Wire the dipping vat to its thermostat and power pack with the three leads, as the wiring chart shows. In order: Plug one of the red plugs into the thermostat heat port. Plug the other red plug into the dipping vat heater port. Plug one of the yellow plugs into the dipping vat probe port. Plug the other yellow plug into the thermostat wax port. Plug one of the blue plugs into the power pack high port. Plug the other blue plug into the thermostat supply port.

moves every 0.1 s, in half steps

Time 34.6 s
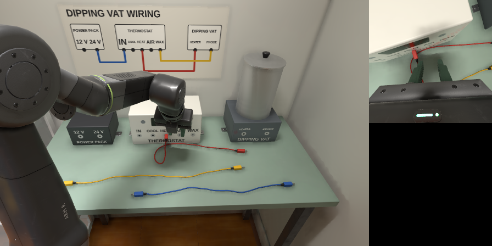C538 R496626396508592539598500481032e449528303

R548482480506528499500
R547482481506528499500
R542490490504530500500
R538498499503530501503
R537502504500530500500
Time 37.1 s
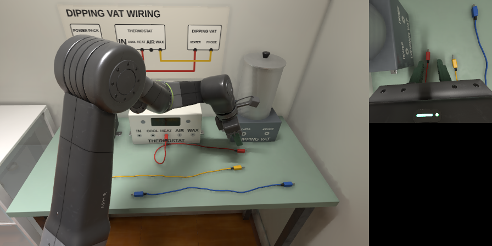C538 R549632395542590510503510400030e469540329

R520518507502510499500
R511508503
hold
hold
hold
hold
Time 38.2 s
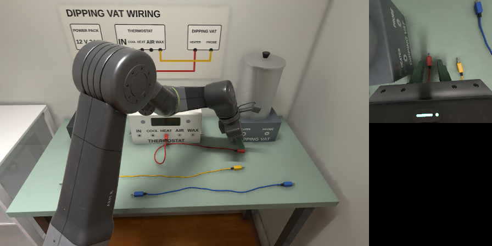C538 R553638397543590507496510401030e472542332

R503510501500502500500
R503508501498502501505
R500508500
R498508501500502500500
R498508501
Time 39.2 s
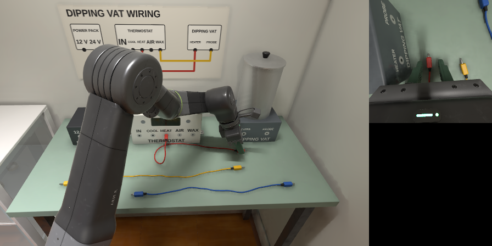C538 R554644397543590505493509401035e474545336

R499510498
R500510500500500500503
R500510500500500500495
R499510498
R499510498
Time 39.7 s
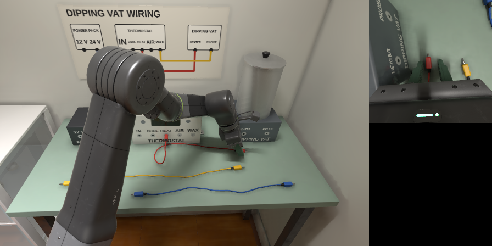C538 R554647397543590505493509401033e475546337

R500508500
hold
R499500498
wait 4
R497498499500500500467
hold
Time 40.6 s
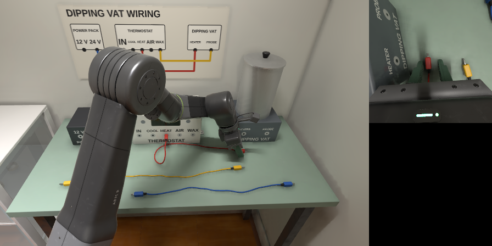C538 R554648398543590505493509401033e476547337

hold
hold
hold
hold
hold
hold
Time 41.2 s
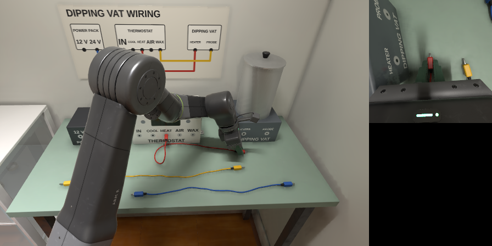C538 R554648398543590505493509401012e476547337

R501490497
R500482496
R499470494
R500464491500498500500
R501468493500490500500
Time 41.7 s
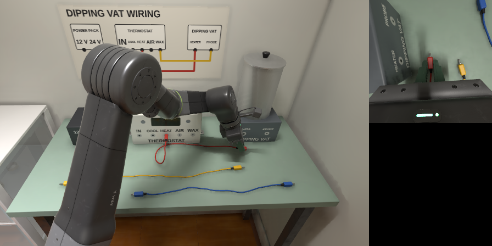C538 R554642396543590506495509401013e474545335

R502476495497482499500
R503486496497474499500
R504490500499470498500
R503492498499468498500
R502494499497468499500
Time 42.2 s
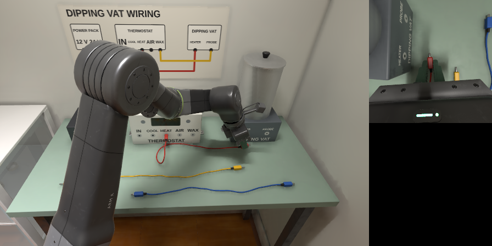C538 R555639396541590515521507402012e474542330

R501494497497468499500
R503492498497468499500
R503492496498468501500
R503492496498470501500
R502492499499470498500
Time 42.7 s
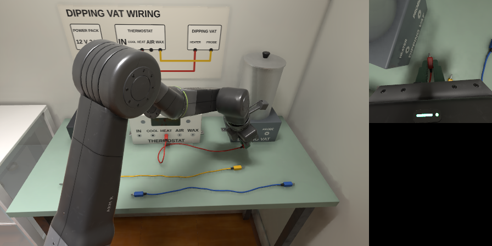C538 R556637396535591525549505413012e474541327

R502492499499468498500
R502494499497468499500
R502496499497468499500
R501500502499468498500
R501502502500468500500
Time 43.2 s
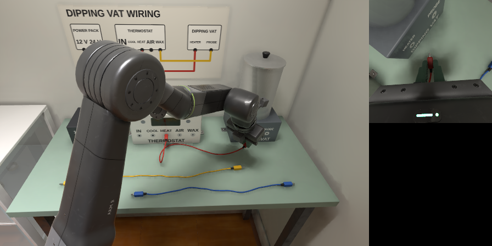C538 R557637396527590533573503432012e476540325

R501500502500468500500
R500500500499468498500
R498500501499468498500
R499500503499468498500
R501500502500468500500
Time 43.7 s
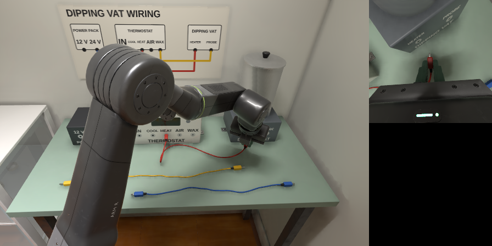C538 R557637397517591539590502457012e480542325

R502500499500468500500
R500502500499468498500
R500502500499470498500
R500500500500470500500
R501498502502468499500
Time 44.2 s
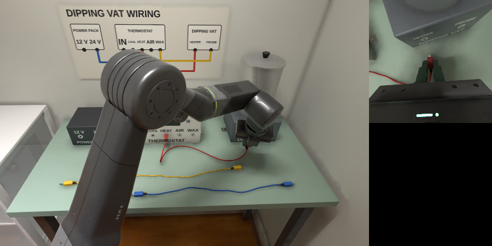C538 R558638397505591542599501486012e484544325

R498502508499470498500
R497504515499474498500
R497504515500480500500
R499502510500486500500
R498500505
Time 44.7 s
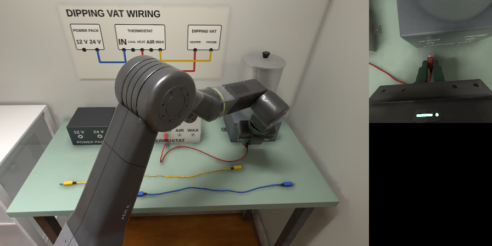C538 R558639400498591542600500505012e488547328

hold
hold
hold
R500496500
R499496503497500499500
R498496505493500499500
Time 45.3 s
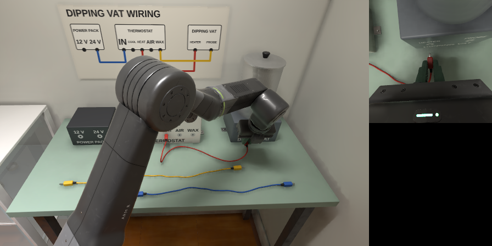C538 R558639401498591540600500505012e488548329

R500496509491500500500
R501496511491500500500
R500496509490500499500
R498494508490500499500
R499494507492500498500
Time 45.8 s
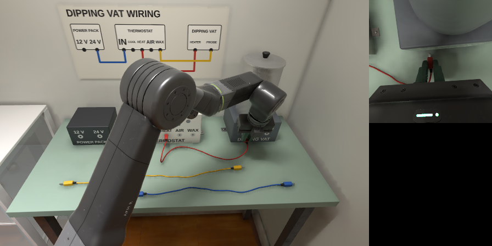C538 R558638404498594533600501505012e489550333

R500498504493500499500
R497498504
hold
hold
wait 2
R498496501
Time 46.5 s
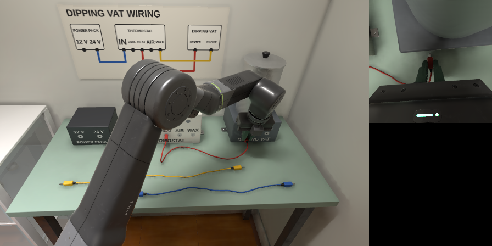C538 R559638405498595530600501505012e489551334

R497496504
R496496505
hold
R497496502
hold
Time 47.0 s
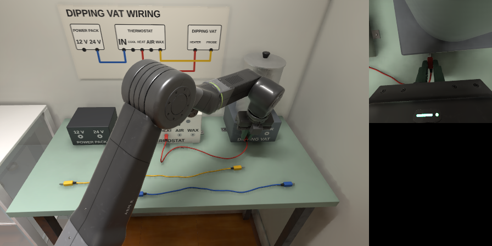C538 R558637406498595530600501505012e489551335

R497498502
R497498502500498500500
R497498499500500500500
R496498497500500500500
hold
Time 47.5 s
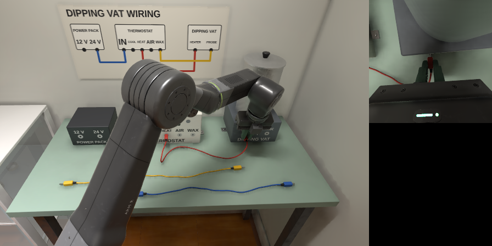C538 R558637406498596529600500505012e489551335

R497498499
hold
hold
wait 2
R498498501
R497498504
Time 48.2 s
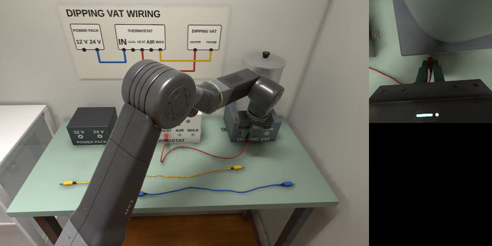C538 R558637406498596529600500505012e489552335

R497498504
R497498504
R498498505
R498498505
R498500505
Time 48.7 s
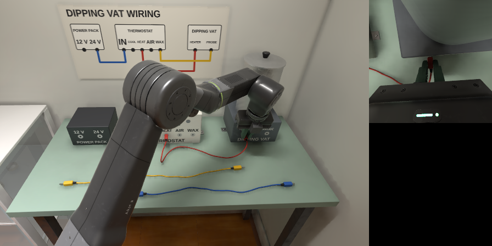C538 R558637407498596529600501505012e489552336

R497498506
R497498506
R498498508
hold
R498500508
R497500511
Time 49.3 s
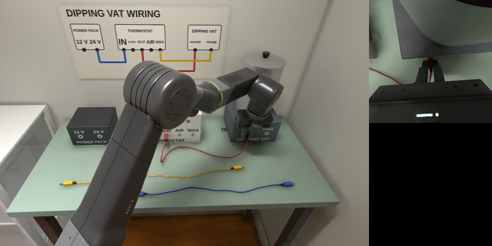C538 R558637407498596528600501505012e489553336

hold
R497500511
hold
R497498511
R497500511
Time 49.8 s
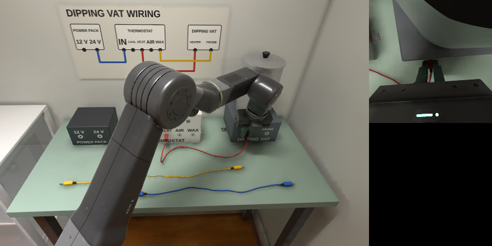C538 R558637408498596528600501505012e489553337

hold
R497500511
R498500513
R498498501500500500500
R498500501502500499500
hold
